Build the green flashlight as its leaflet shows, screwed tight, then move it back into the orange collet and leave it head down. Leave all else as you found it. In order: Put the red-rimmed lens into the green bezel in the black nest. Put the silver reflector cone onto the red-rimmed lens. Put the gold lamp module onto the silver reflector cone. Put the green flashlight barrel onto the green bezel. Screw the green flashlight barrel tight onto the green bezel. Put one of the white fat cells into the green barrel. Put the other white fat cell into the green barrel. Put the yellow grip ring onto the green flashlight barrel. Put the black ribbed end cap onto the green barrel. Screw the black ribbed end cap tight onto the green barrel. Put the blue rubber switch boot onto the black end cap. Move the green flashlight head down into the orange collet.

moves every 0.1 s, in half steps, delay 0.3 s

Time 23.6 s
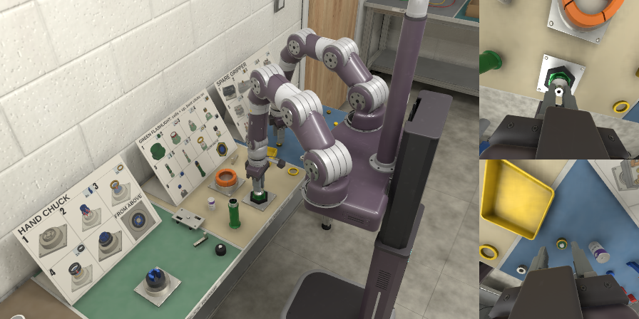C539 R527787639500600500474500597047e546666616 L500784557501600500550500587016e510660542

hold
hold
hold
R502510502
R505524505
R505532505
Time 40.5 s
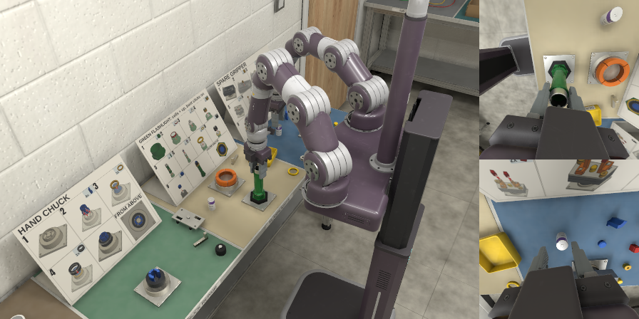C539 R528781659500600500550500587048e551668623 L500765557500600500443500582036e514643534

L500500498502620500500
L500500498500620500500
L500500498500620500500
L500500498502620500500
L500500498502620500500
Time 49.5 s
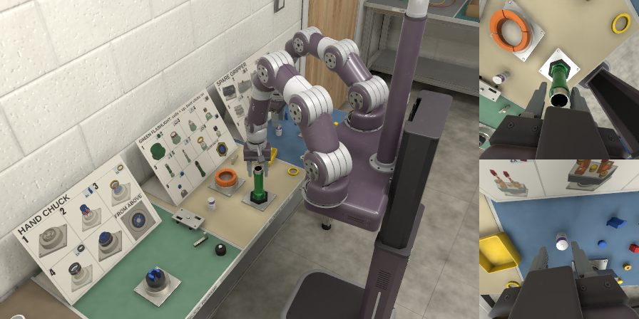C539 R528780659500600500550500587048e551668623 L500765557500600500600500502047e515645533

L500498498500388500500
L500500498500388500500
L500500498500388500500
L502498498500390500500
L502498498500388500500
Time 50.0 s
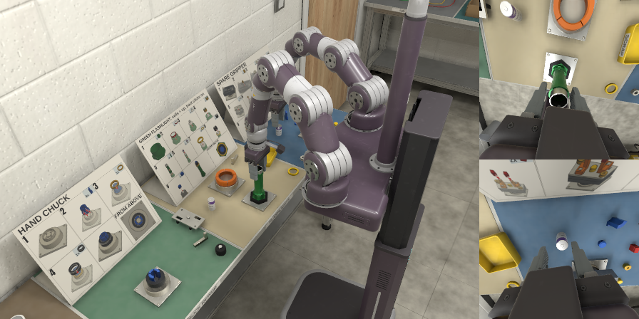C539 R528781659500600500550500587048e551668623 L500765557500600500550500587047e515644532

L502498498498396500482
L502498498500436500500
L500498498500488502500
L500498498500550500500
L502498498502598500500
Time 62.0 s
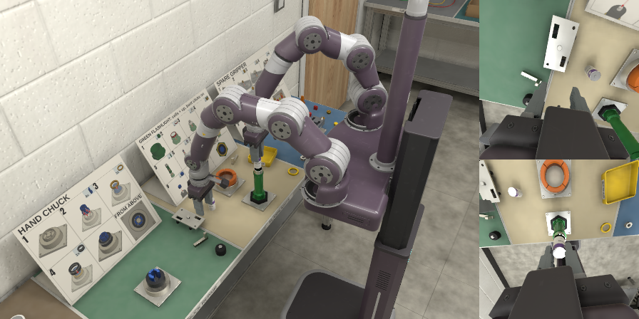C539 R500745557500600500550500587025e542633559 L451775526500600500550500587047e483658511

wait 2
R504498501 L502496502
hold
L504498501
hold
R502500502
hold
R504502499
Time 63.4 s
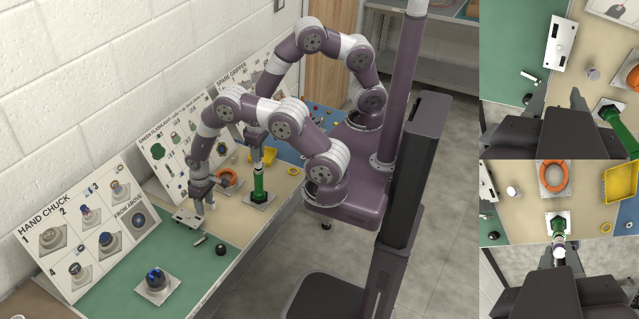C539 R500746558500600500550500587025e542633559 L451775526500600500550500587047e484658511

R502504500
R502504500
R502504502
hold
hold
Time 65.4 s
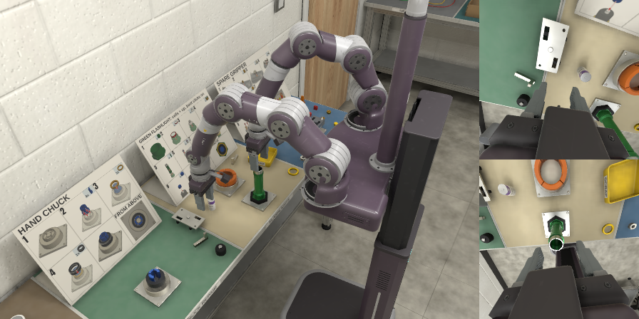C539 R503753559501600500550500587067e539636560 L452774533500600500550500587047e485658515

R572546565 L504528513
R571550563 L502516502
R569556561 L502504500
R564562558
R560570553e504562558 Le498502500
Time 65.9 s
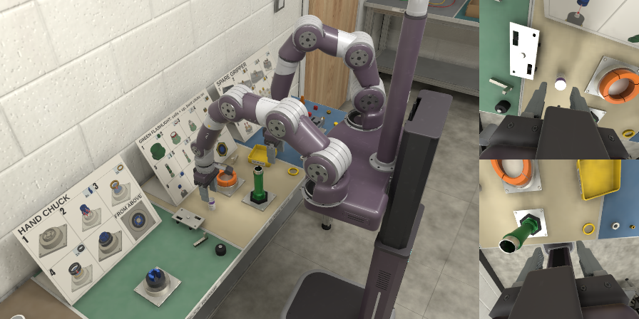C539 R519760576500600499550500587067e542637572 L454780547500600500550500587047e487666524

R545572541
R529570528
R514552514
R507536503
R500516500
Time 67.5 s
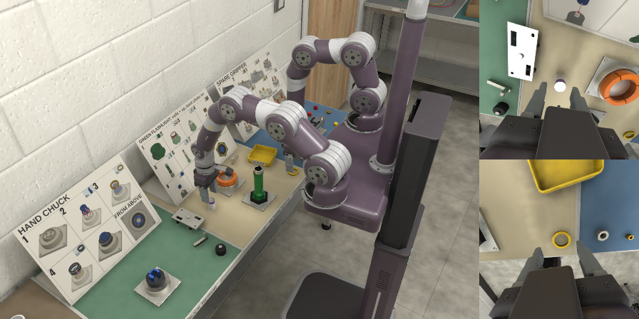C539 R537787592501600500550499587067e546661587 L454781547500600500550500587047e487667524

hold
L504514499
L506528501
L506530501
L504524501
L504512499
hold
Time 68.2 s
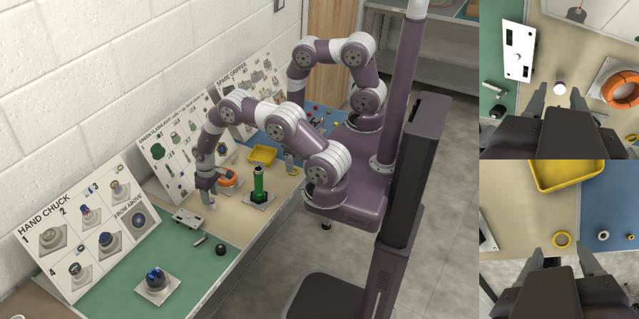C539 R537787592501600500550499587067e546661587 L454785547500600500550500587047e486669524

hold
L500498500500500500469
hold
hold
L502498498
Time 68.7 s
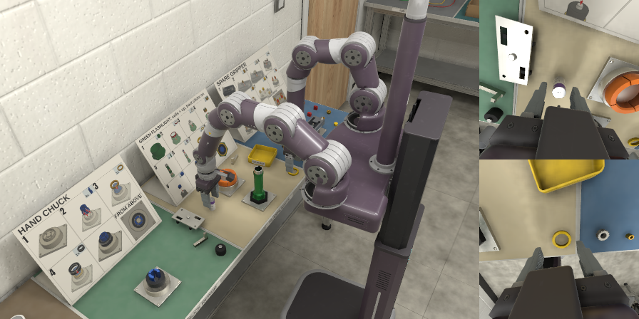C539 R537787592501600500550499587067e546661587 L455787547500600500550500587045e486672525

L502496498
L502480498500500500492
L504458499
L512434502
L527416506
L548410510
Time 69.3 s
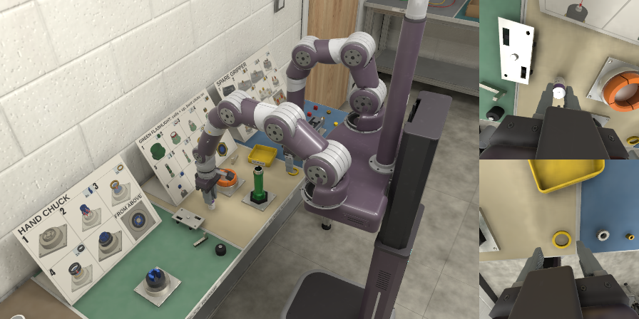C539 R537787592501600500550499587067e546661587 L455785547500600500550500587024e486671525

L567412513
L580418515
L586426518
L590430519
L590432519
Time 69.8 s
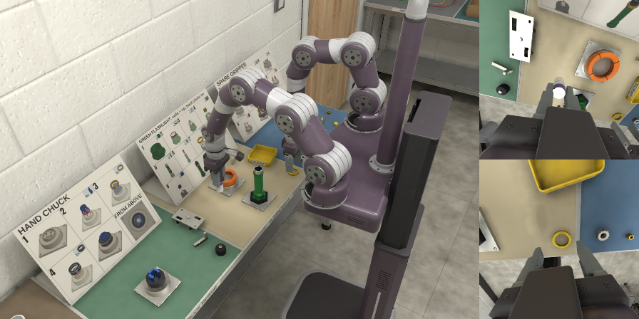C539 R537787592501600500550499587067e546661587 L466764550499600500550500587024e495652524

L590434517
L588440516
L577460513
L561484512
L538506508
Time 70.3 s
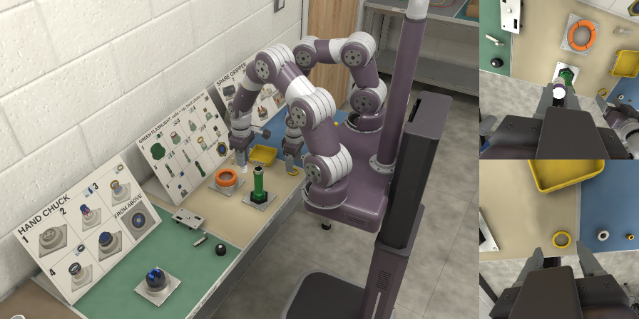C539 R537787592501600500550499587067e546661587 L489746555499600500550500587024e513634522

L517520503
L504518499500500500500
L502506498
hold
hold
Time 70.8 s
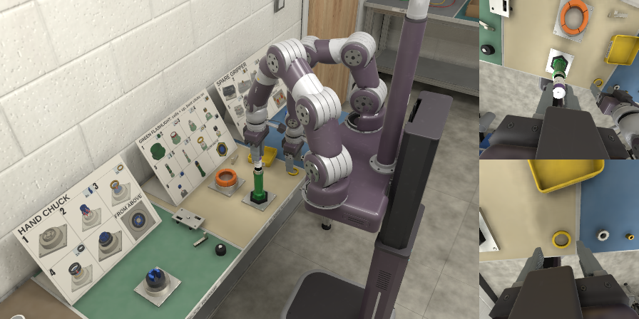C539 R537787593501600500550499587067e546661587 L500746557500600500550500587024e521632523

hold
hold
hold
L502504498
L504508497
L504508497
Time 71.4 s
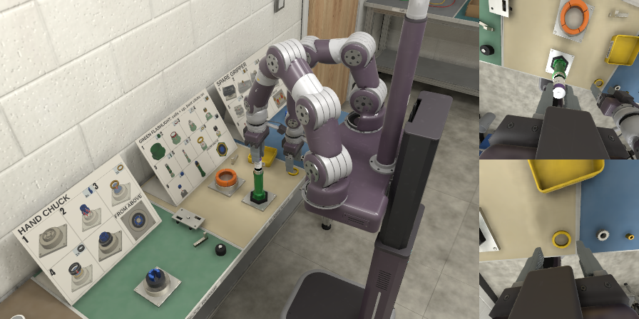C539 R537787592501600500550499587067e546661587 L500746557500600500550500587024e521632523

L502506498
L502504498
L500504498
L502506498
L502506498
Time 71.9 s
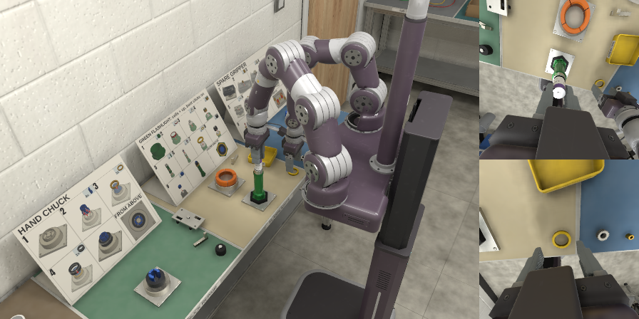C539 R537787592501600500550499587067e546661587 L500748557500600500550500587024e520633524

hold
hold
R502512502
R503526504498500500500
R501534506
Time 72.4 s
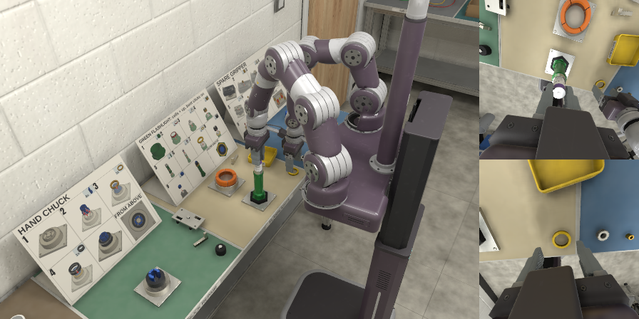C539 R537787592501600500550499587067e546661587 L500749557500600500550500587024e520634524

R501536506 L500502500
R503528504 L502518498
R502516500 L504532497
R500506500 L502534498
R500502500 L500528498
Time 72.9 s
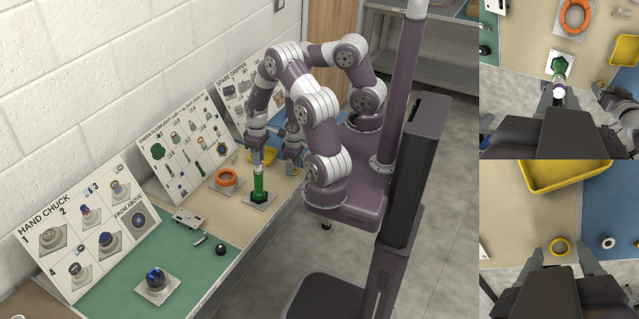C539 R537795594501600499550500587067e543667591 L500750557500600500550500587024e520634525

L502516498
L502504498
hold
R502498498500500500472 L502498498500500500518
hold
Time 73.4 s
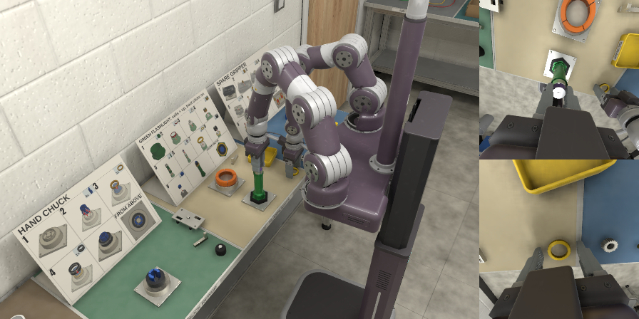C539 R537797594501600499550500587067e543670591 L500757557500600500550500587024e518639528

R500500498
hold
hold
hold
L499496496500500500517
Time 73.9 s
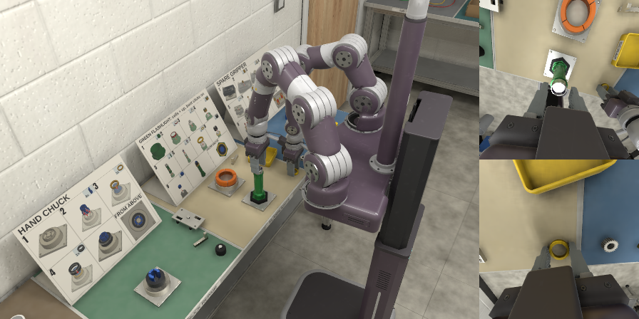C539 R537797594501600499550500587039e543670591 L500757557500600500550500587042e518639528

R502496498 L497482492
R502492498 L493470485
R502480498 L479476461
R500466498 L465492435
R493444493 L452510417
R485426484 L446522408
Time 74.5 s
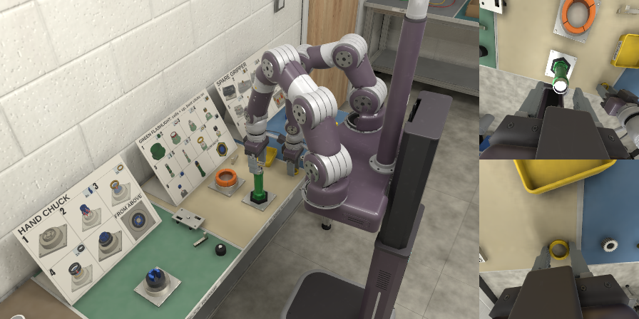C539 R537796594501600499550500587039e543668591 L499753555500600500550500587059e517636524

R470418468 L443528402
R460424456500500500500 L445530404
R458438456e457440463 L454526416e472512476
R465454459 L462522431
R467462463 L466520441
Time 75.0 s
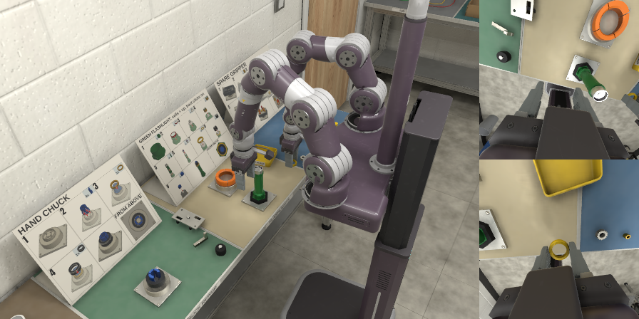C539 R534781591500600500550500587039e541654587 L487757535501600500550499587059e508636516

R473472470 L474518452
R482480477500500500500 L480512465
R489486482 L485510472
R491486481e498496490 L488510474e476506490
R489486482 L488508474
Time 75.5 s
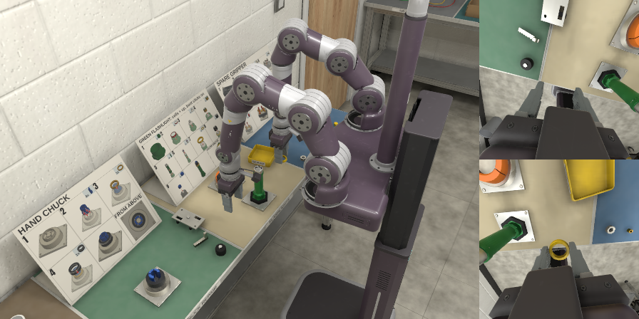C539 R523767581500600500550500587039e532641578 L477763517501600500550499587059e498641506

R487484482 L488510476
R485484482 L486510476
R475476474 L480518463
R458458456 L468536440
R444446442 L462556431
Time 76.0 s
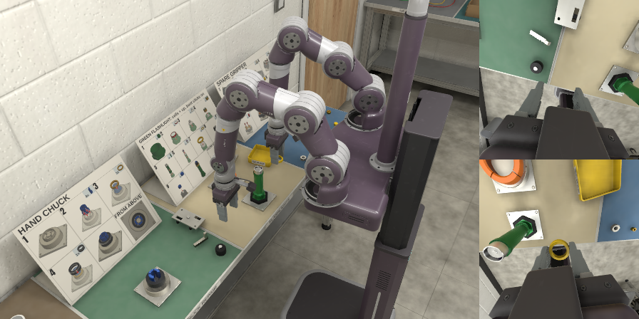C539 R518763576500600500550500587039e532637573 L472767510501600500550500587059e492643502

R439448437 L465568439
R444460444 L477566459
R456480457 L491550481
R471500470 L499530496
R488514486 L502512502
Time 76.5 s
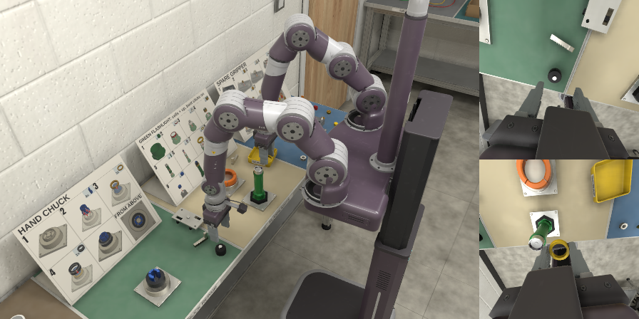C539 R507753564500600500550500587039e535632563 L464778497501600500550499587059e483654494

R497516494
R502512500
hold
R502502502
hold
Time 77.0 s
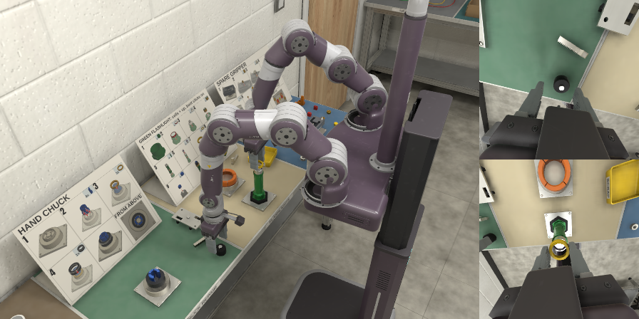C539 R500753557500600500550500587039e533635559 L463786494500600500550500587059e479661492

hold
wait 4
R504498501 L504498501
hold
hold
hold
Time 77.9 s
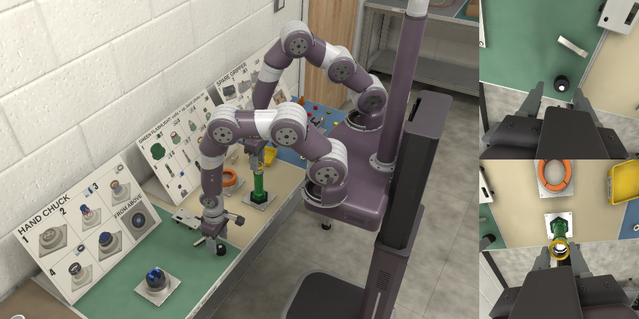C539 R499754557500600500550500587039e532635559 L463786494500600500550500587059e479661492

R506504501
R509510503
R507510503
R504506501
hold
R502502500
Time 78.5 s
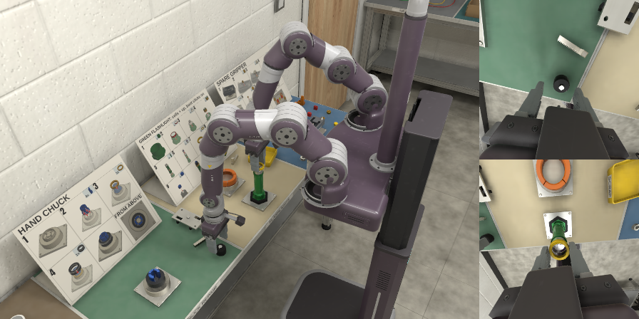C539 R500756558500600500550500587039e532636559 L463786494500600500550500587059e479661492

R502502502
R502502502
hold
hold
hold
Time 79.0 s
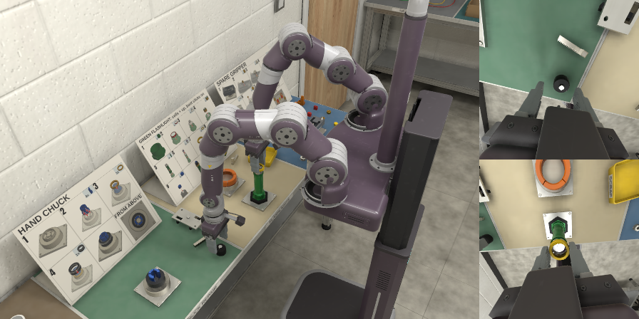C539 R500757558500600500550500587039e531637559 L463786494500600500550500587059e479661492

R504496499
R504494499
hold
R502498500
hold
R502502500
R502502502
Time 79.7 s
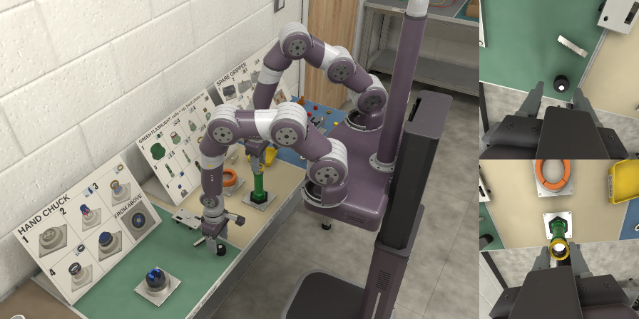C539 R500756557500600500550500587039e531637559 L463786494500600500550500587059e479661492

hold
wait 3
R502500500500500500508
hold
hold
hold
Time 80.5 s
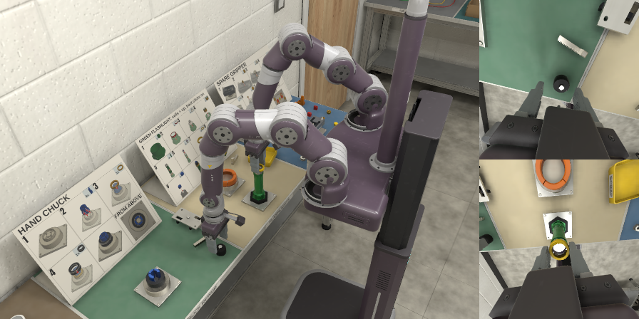C539 R500757557500600500550500587039e531637559 L463786494500600500550500587059e479661492

R504496501
R502490502
R502486502
R502488502
hold
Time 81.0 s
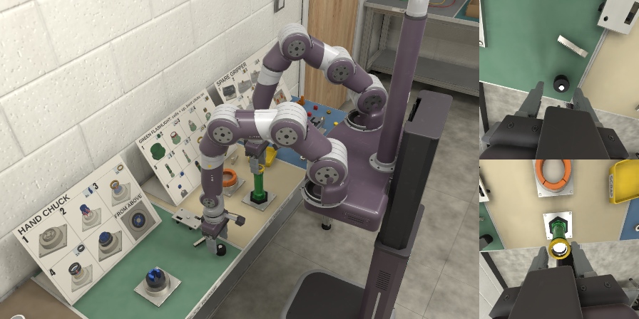C539 R500757557500600500550500587047e531637559 L463786494500600500550500587059e479661492

hold
R502498500500500500488
hold
hold
hold
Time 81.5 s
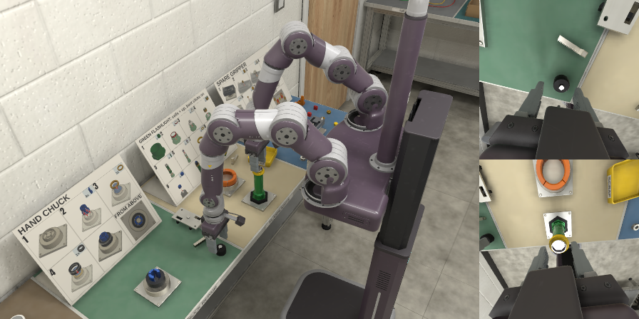C539 R500755558500600500550500587047e532636559 L463786494500600500550500587059e479661492

hold
R502502502500488500500
R502506502500472500500
R502508500498464500500
R504508499498464500500
R504508501500486500500
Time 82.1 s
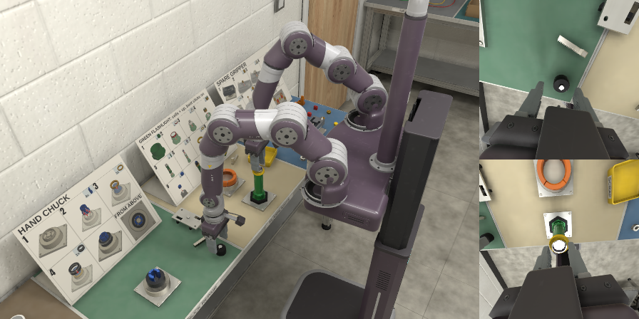C539 R500755557501600500547500588035e532636559 L463786494500600500550500587059e479661492

R502508502500516500500
R502508500500534502500
R502506502500538502515
R504504501500526500500
R502500502
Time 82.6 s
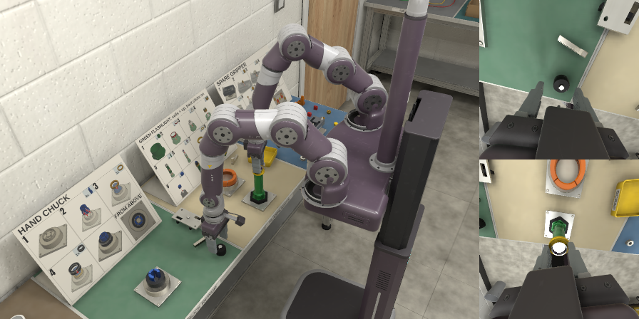C539 R500758557501600499533500595035e530638559 L463786494500600500550500587059e479661492

R502498500500502500500
hold
hold
L507512503
L509526507
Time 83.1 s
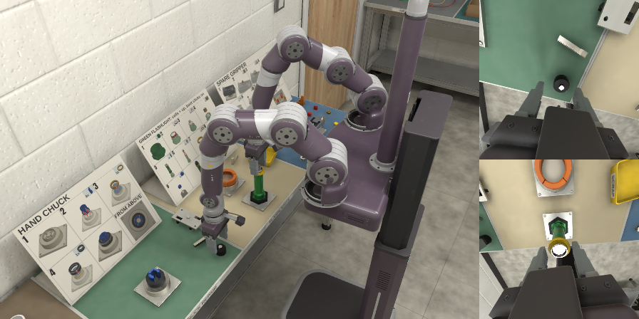C539 R500759557501600499550500587050e530639559 L463786494500600500550500587059e479661492

L509536507
L505538505
L504530501
L502518500502500502470
L502508500
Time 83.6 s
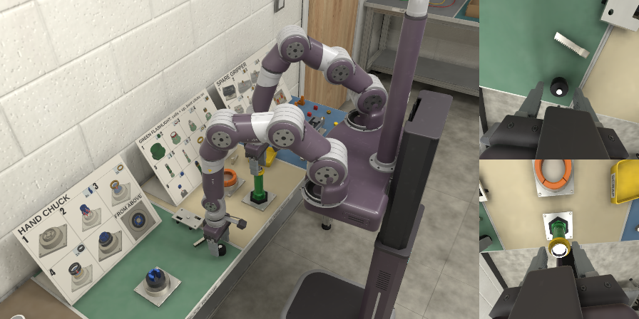C539 R500759557500600499550500587050e530639559 L464792495501600500550500587059e478666493

hold
hold
R502496502500500500492 L502496502500498500500
R503482506 L502482502500494500492
R509470515 L503462504500488500500
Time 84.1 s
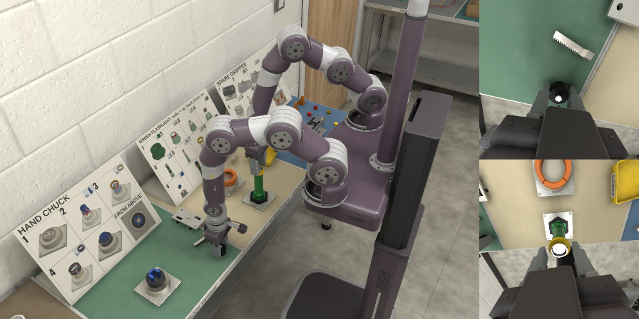C539 R500759557500600499550500587050e530638559 L464796495500600501550500587036e477670493

R520472537 L510440511500466500500
R531484562 L518428525498444500500
R536500583 L528428548498426498500
R540512597 L540432568500416498500
R543518598 L548440579500412500500e552444556
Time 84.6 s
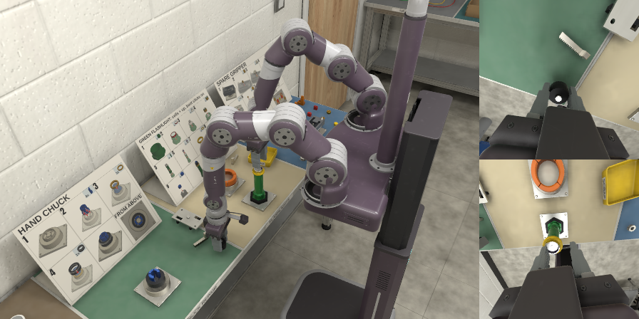C539 R503754565500600499550500587042e534634564 L465785498499600500528500596036e480659495

R543520598 L550444583500412500500e558450555
R543522598 L553446584500412498500e560456557
R544522596 L551446587502412498500e559458549
R542522596 L551448587502412500500e562460544
R543522598 L553448586502410500500
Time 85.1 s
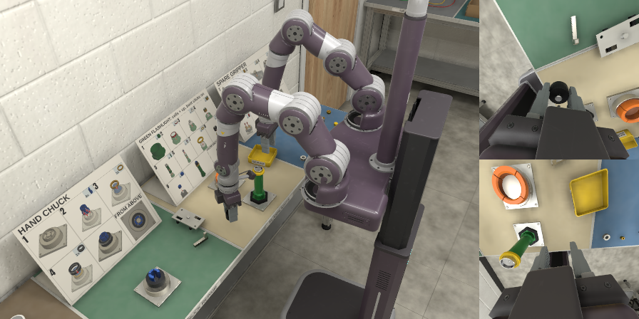C539 R514758591500600499550501587042e536636583 L477769518499600499451500587036e494645510

R543522600 L553446584502410498500
R543522598 L553446584502410498500
R541522599 L553450584500412498500
R541522599502500502500 L550458583500418498500
R541522599 L542474572500436500500
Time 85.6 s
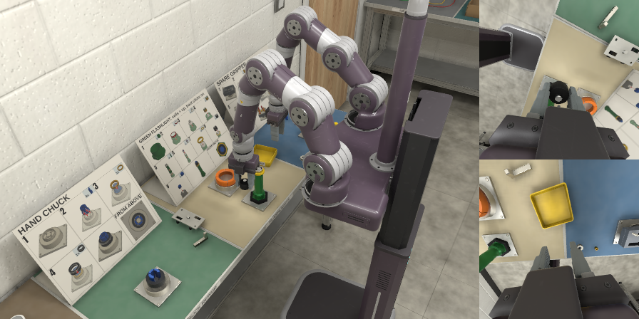C539 R525765617500600499550501587042e542641603 L490755540499600500403499523036e510635519

R540522597502500500500 L534494555502456500500
R540522597 L519510531502476500500
R540522597 L508518511
R540522597 L502516502
R540522597 L502510498
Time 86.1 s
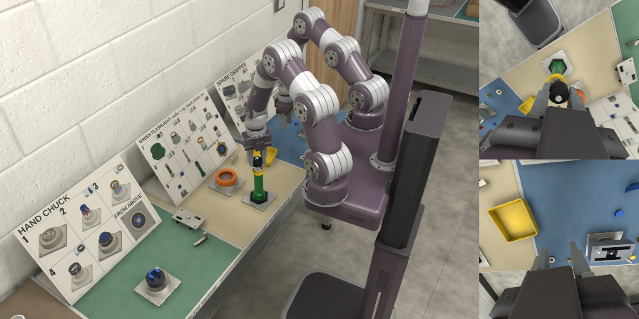C539 R536771643500600499550501587042e552650620 L500751557499600499404499473036e519634526

R540526597
R540530593 L502500498
R534538580
R527544562
R516542536
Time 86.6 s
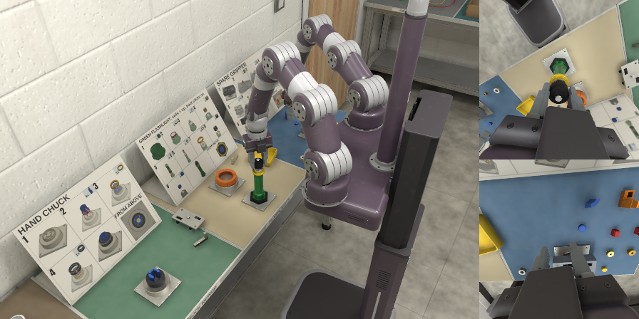C539 R547778669500600499550501587042e562663632 L500753557500600500404500472036e518636528

R506532513
R500518502
hold
hold
hold
